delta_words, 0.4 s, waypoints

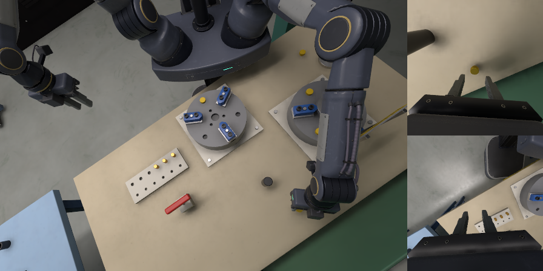R -483 470 274, 1 100 0, 99 -1 13, 32. L 192 705 -45, -4 96 -27, 99 0 -12, 48. Base. Camera 763, -18 94 29, 98 19 0

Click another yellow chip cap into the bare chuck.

R right 0 L left 3 down 34 near 4 tipaway 0 B500500500
